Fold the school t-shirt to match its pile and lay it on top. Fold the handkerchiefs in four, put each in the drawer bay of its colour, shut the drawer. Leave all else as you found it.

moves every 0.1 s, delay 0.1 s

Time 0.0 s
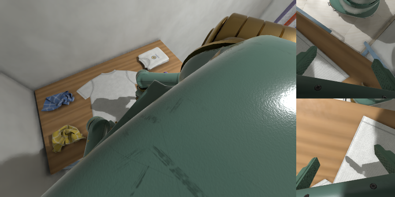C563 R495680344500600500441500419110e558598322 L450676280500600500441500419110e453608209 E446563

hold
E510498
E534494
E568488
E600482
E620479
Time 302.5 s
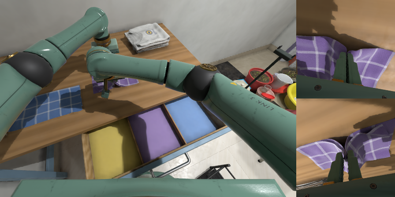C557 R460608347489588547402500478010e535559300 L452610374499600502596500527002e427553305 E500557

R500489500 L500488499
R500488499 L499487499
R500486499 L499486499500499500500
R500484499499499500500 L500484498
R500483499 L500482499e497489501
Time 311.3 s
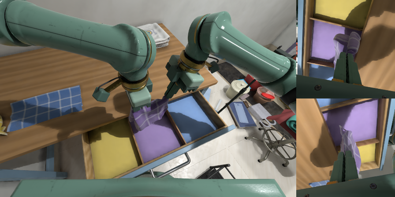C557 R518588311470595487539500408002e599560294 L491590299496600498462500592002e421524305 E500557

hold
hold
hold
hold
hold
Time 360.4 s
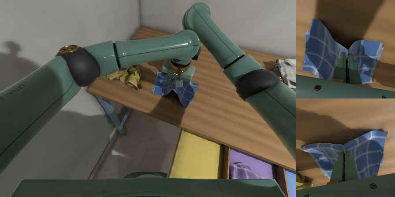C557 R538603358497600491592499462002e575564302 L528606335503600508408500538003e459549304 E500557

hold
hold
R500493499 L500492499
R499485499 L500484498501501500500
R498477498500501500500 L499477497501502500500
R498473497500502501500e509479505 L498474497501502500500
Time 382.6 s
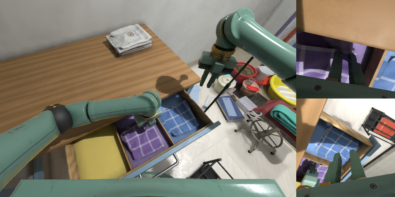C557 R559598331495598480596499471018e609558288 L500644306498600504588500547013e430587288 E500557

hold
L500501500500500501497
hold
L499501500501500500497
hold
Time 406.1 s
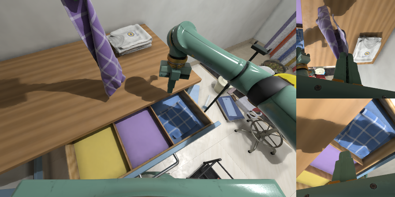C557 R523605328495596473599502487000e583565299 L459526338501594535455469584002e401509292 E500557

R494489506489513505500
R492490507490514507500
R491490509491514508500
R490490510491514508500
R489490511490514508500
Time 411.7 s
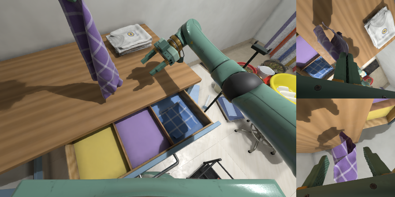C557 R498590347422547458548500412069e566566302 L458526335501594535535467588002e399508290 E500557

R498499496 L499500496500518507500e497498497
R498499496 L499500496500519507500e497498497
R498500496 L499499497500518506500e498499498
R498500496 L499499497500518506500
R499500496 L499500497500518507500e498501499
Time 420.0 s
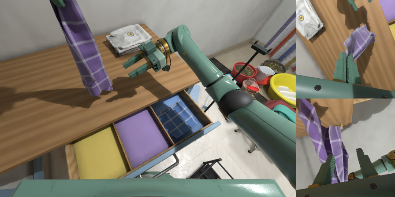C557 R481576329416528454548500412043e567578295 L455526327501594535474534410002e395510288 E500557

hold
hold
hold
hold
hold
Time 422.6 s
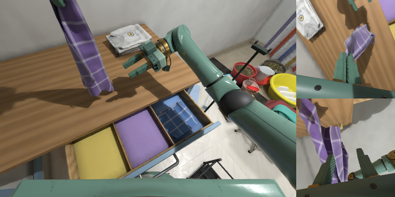C557 R481576329416528454548500412043e567578295 L455526327501594535474534410002e395510288 E500557

hold
hold
hold
hold
R492496495500500502478
R483493490499500503500
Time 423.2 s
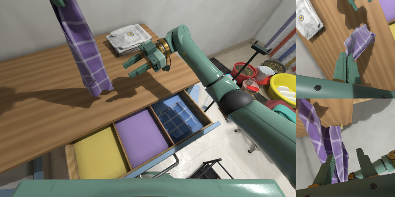C557 R481576329416528454548500412043e567578295 L455526327501594535474534410002e395510288 E500557

R476490485498500504500
R472488482497500505500
R471489482497500505500
R471489483498500505500
R473490485498500504500
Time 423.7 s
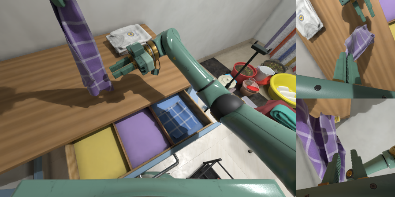C557 R469572322414520453548500412021e560582293 L455526327501594535474534410002e395510289 E500557

R478491487498500504500
R488494492
hold
R500499500
R500500500
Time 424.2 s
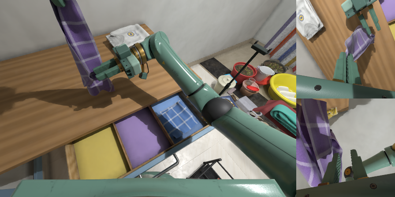C557 R460568317413514452548500412021e554583292 L455526327501594535474534410002e395510288 E500557

hold
hold
hold
hold
hold
hold
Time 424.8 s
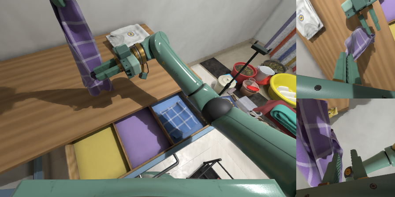C557 R460568317413514452548500412021e554583292 L455526327501594535474534410002e395510288 E500557

hold
hold
hold
hold
R495500498
R490501497
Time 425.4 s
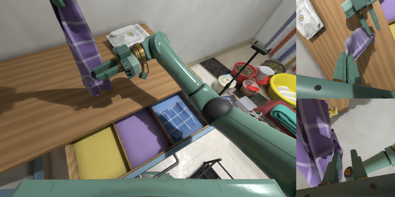C557 R459568317413514452548500412021e554583292 L455526327501594535474534410002e395510288 E500557

R487501496
R487501495
R488502493
R490502493
R494501495
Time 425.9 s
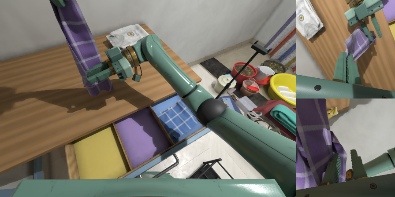C557 R453569314413514452548500412021e550583291 L455526327501594535474534410002e395510288 E500557

hold
hold
hold
hold
hold
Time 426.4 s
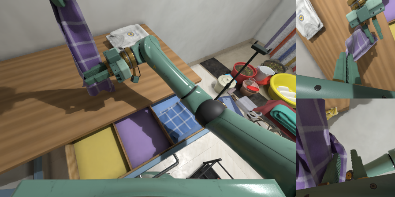C557 R452570313413514452548500412021e549584290 L455526327501594535474534410002e395510288 E500557

hold
hold
hold
hold
hold
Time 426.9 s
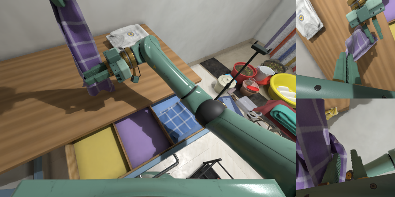C557 R452570313413514452548500412021e549584290 L455526327501594535474534410002e395510288 E500557

hold
hold
hold
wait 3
R499502499500504499500
R499504499501508498500
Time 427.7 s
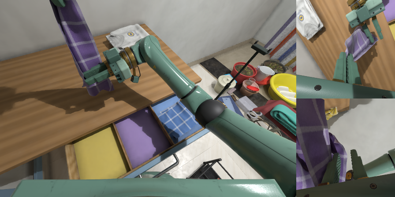C557 R452570313413514452548500412021e549584290 L455526327501594535474534410002e395510288 E500557

R500505499501510498500
R501506500501512498500
R500508500501513498500
R500508499501512497500
R500506499500511498500
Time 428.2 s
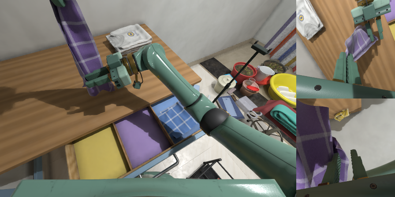C557 R452573313406518470531500405021e554590286 L455526327501594535474534410002e395510289 E500557

R501505500500509498500
R500503499501505499500
hold
R500500500500500500500
hold
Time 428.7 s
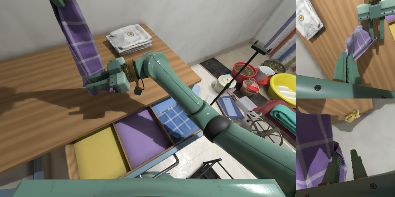C557 R452575313404521482518500402021e557594282 L455526327501594535474534410002e395510289 E500557

hold
R499501499
R498503498
R498505498
R499505498
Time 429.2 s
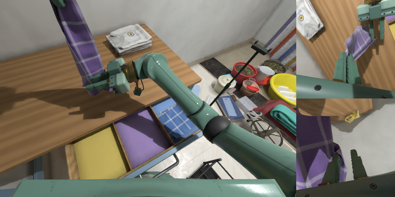C557 R451576313404521482518500402021e556594282 L455526327501594535474534410002e395510288 E500557

hold
hold
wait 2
R500500500500500500497
R499500501
R499500501500500500497
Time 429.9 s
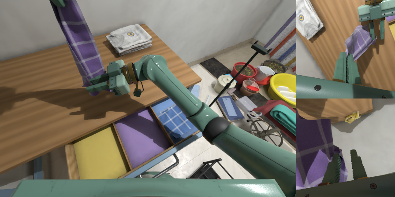C557 R451577313404521482518500402018e556595281 L455526327501594535474534410002e395510289 E500557

hold
R499500500500500500497
R499500501
R500499501500500500497
R500499500
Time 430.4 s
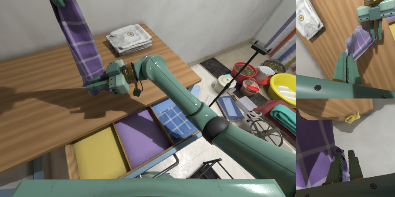C557 R450578314404521482519500402012e555594281 L455526327501594535474534410002e395510289 E500557

R500500499500500500497
R500500499
R500499499500500500497
hold
hold
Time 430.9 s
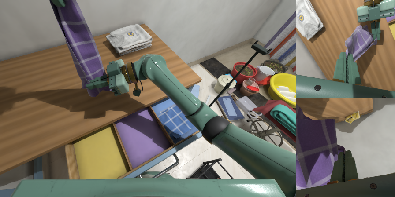C557 R450578314404521482519500402002e555594282 L455526327501594535474534410002e395510288 E500557

hold
hold
hold
hold
hold
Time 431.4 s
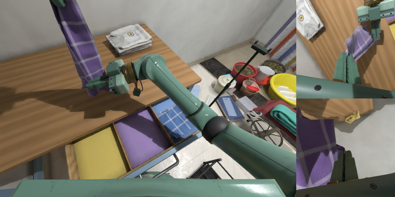C557 R450577314404521482519500402002e555594282 L455526327501594535474534410002e395510288 E500557

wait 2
R502500501501500499500 L499499499500498499500
R504500502501500498500 L499499498499494498500
R506500502501500497500 L499499498499491497500
R507499502502500497500 L498498498499489496500
R509498503503499496500 L497498498500487496500
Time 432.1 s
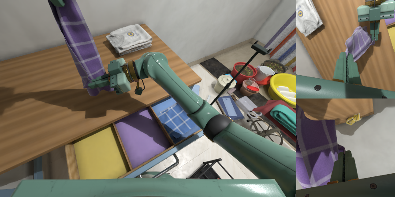C557 R452578315405525482518500402002e557593283 L454526327501594534484534407002e395509288 E500557

R510498504503499495500 L497498497500485495500
R510498505503499494500 L498498497499484494500
R510498505503500494500 L497497497499483494500
R511497505503499494500 L497498497499482494500
R512497505503499494500 L497498496499481494500
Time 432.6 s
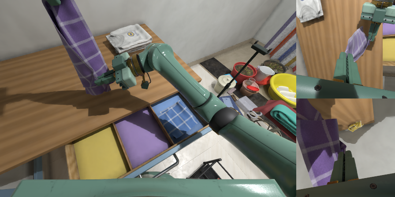C557 R457577317408534483520504402002e561589287 L453525326500594533515533407002e393506285 E500557

R512496505503499494500 L497498496499481494500
R511496505503499494500 L497497497500481494500
R510496506503499494500 L497498497500481494500
R510496506503500494500 L497498497499482494500
R511496505503500494500 L497498497499482494500
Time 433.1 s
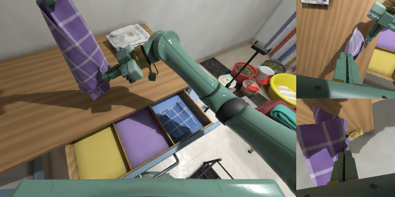C557 R463575320412545484522507403002e565583292 L451524325499595532550528418002e391502281 E500557

R511496505503499494500 L497498497499481494500
R510495505503499494500 L497499497500481495500
R510494505503499494500 L497500497500482495500
R510494505503499494500 L496500497500482494500
R510494505503499494500 L496500497499481494500
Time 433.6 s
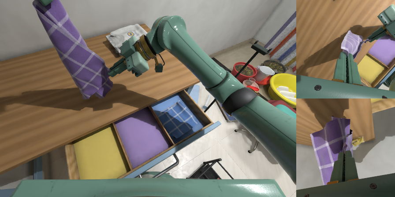C557 R469573323418556485524510403002e569576297 L449524323498595531577521440002e390499278 E500557

R510494505503499494500 L497500497499481495500
R510494505504499493500 L498500497499481495500
R509494505504500494500 L498501497500481494500
R508494506503500494500 L497501497500481494500
R508494505503499494500 L496501497500481495500
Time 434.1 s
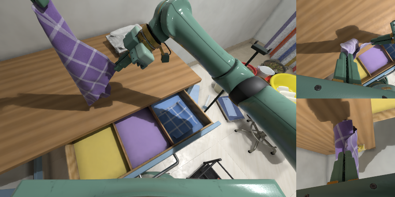C557 R474570326425565488526513404002e571568301 L448524322498596529595511470002e389497275 E500557

R509494505503499494500 L496502497499482495500
R508494506503499494500 L497502497500481495500
R507494506503499494500 L497503497500481495500
R507493505503499494500 L497503497500481495500
R508494504503500494500 L497503497500481495500e498494492
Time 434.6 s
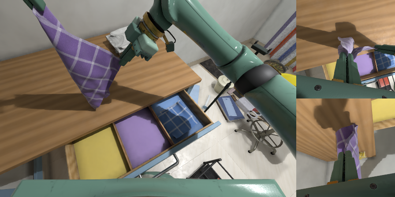C557 R478567330433574491529515406002e572561304 L446526321497596528600502505002e388495271 E500557

R508494504503500494500 L497503497500481495500
R508494505504499494500 L497504497500481495500
R507494505504499493500 L497505497499482495500
R506494504503499493500 L497505497499482495500
R505494504503499494500 L497505496500481495500
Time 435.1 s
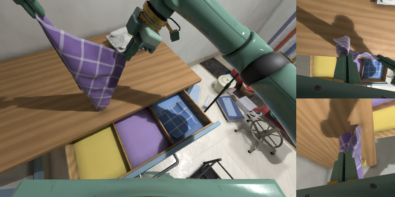C557 R482564332442581495532517407002e572553306 L444528320497596526592493539002e387493268 E500557

R505493505503500494500 L496505496500481496500
R505494504503500494500 L496505496500481496500
R505494504503499494500 L496506497500481496500
R505494504503499494500 L497506497500481495500
R504494504503499494500 L497507497500481495500e497504499
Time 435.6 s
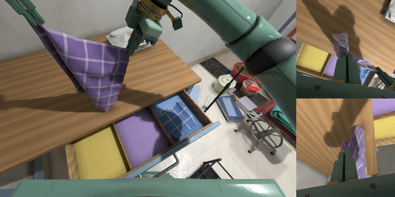C557 R485561335451587499535518408002e571545307 L442532319496597525572486568002e385492265 E500557

R504494504504500494500 L497507497500481496500e497504500
R504493504504500494500 L497507497500481496500
R503493504503499494500 L497507497500481496500
R502493503503499494500 L497508497500481496500e497503499
R502493503503499494500 L497509498500481496500e495507501
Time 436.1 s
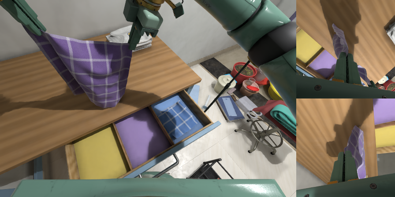C557 R486558338461592503538519410002e569538308 L441536318495597523542481589002e384493264 E500557

R502493504503499494500 L497509498501481496500
R502493504503499494500 L497508497501481496500
R502493503504500494500 L497508496500481496500e496504498
R501494503504500494500 L497509496500481496500e496507501
R500494503503499494500 L497509497500481496500
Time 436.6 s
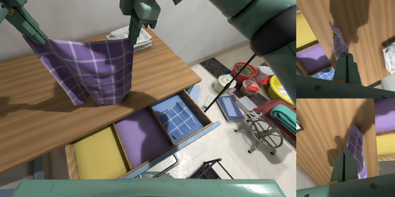C557 R487554340471595509541521411002e565531309 L439541316494597522507478597002e382495264 E500557

R500494502503499494500 L497509497500481496500
R500493501503500494500 L497509496500481496500
R500494501503500494500 L497508497501483497500e496505499
R499494501503499495500 L497508498501484497500e495508501
R499494501503499496500 L497508498500485497500e496507501
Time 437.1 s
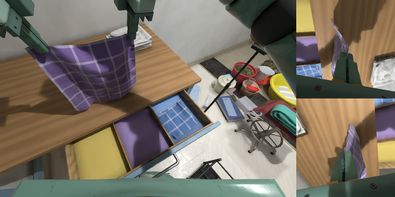C557 R487551341482597513544520413002e561525308 L437546315493598521473478594002e381497263 E500557

R499494501502499496500 L498506497500487497500
R499496500501500497500 L499505497500490498500
R499496500501500498500 L499503499500492499500
hold
hold
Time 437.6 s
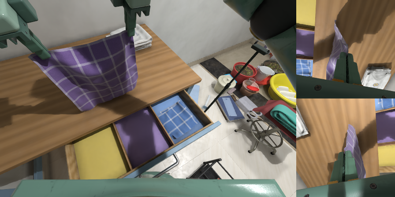C557 R487549341487598516546520414002e557521307 L436549314493598520454479586002e380499263 E500557

L500500499
hold
hold
hold
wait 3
R501501498 L502501497
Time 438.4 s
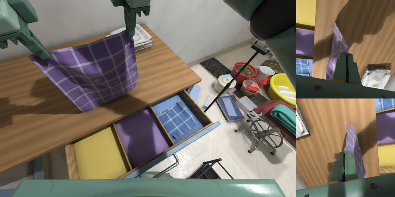C557 R487549341487598516546520414002e557521307 L436549314493598520454479586002e379499263 E500557

R503503496 L503503495
R503505494 L503505494
R503506494 L503506495
R502507495 L502507496
R501508498 L501508498
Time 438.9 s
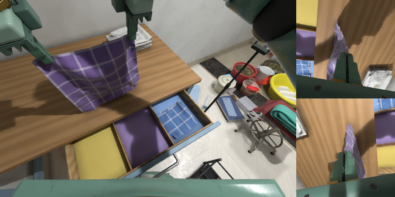C557 R488552339487598516546521414002e559522308 L437551312493598520454479586002e379499263 E500557

R499508501 L499508501
R497508504 L497508504
R496508506 L497508506
R496508507501500500500 L497508507501499500500
R495508508 L496508508
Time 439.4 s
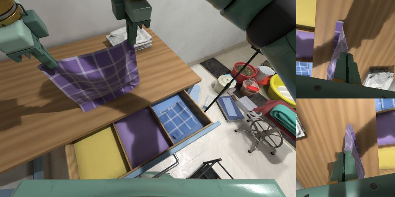C557 R487556341487598516546520414002e559525308 L436556314493598519454479586002e379502265 E500557

R495509509 L494508510501500500500
R494509512501500500500 L493508511
R494508512 L493508512501500500500
R494508512502500501500 L494508512502500501500
R494507512 L494508511
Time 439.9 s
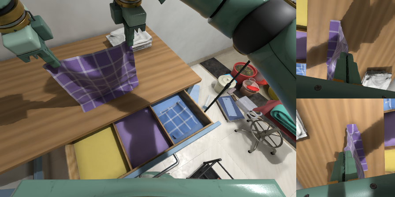C557 R484561347487598517546521414002e554529308 L433561320493598521454478586002e378505266 E500557

R493507512 L493508512
R493508513 L492509513501500500500
R492509514 L492508513
R493508514502500501500 L493507513
R493507514 L493507514501500501500
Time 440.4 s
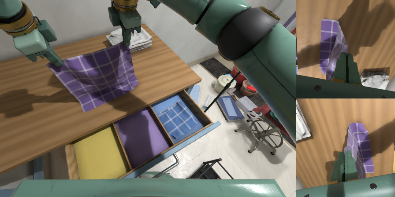C557 R480566354487597518546522414002e548532307 L429565327492597522454477586002e377509268 E500557

R493506514 L493506514502500501500
R493505514 L492506513
R492505512502500500500 L493506512
R492504512 L493505512
R494503511 L494504511501500501500
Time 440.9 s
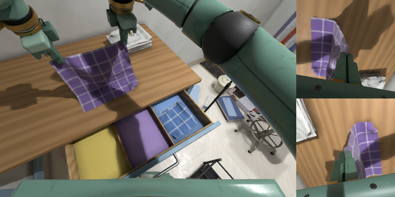C557 R476569362486597520546524415002e539533305 L425569334491597523454475585002e378512271 E500557

R495502509501500501500 L495503509
R496502507 L497502507
R498501504 L499500503
hold
hold
